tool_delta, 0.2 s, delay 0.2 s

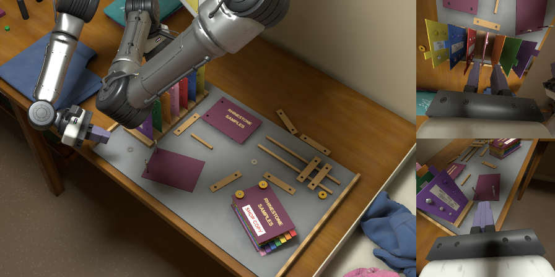R -277 1236 891, 92 37 -13, -14 0 -99, 0. L -136 1153 1086, 18 97 -17, -64 -2 -77, 24. Base. Camera 2185, 0 81 58, 100 0 0

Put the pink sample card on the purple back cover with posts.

R500500500 L499496554496500499476
